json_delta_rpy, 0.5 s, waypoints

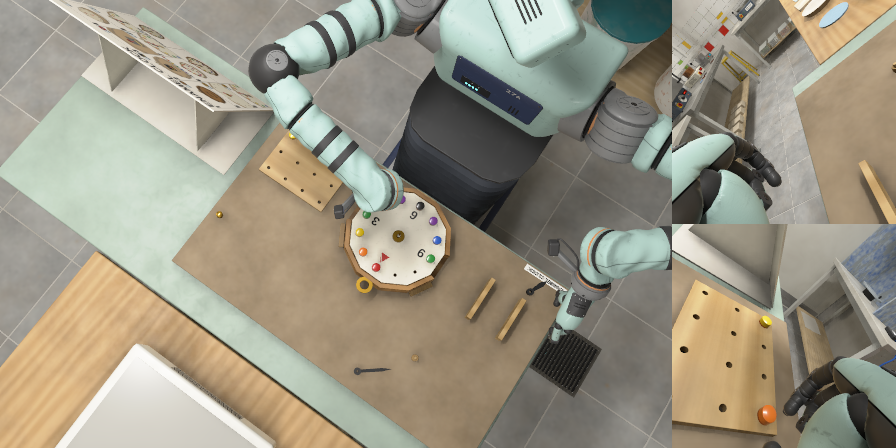R 390 -157 62, 1 0 -100, -56 -83 -1, 15, tips 14 20 91, 14 58 91, 6 37 62. L 421 332 142, 0 0 -100, -94 -33 0, 24, tips 14 -14 90, 13 -65 92, 5 -36 62. Base. Camera 753 43 1289, -21 -13 -97, -57 82 1

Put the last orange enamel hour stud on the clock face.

{"right": {"position": {"x": -19.1, "y": -24.4, "z": -19.6}, "rotation": {"roll": -0.3, "pitch": 0.5, "yaw": -4.6}, "thumb": {"thumb_x": 0.5, "thumb_y": 0.9, "thumb_z": 0.0}, "index": {"index_x": 0.0, "index_y": 0.6, "index_z": 0.0}, "middle": {"middle_x": 0.0, "middle_y": -0.2, "middle_z": -0.5}}, "left": {"position": {"x": 0.1, "y": 0.2, "z": 0.0}, "rotation": {"roll": 0.1, "pitch": 0.0, "yaw": 0.0}, "grip": 0.31, "thumb": {"thumb_x": -0.1, "thumb_y": 0.2, "thumb_z": 0.0}, "index": {"index_x": -0.1, "index_y": 0.1, "index_z": 0.0}, "middle": {"middle_x": 0.0, "middle_y": -0.2, "middle_z": -0.3}}, "base": {"forward": 0.1, "left": 0.0, "turn_left": 0.0}}
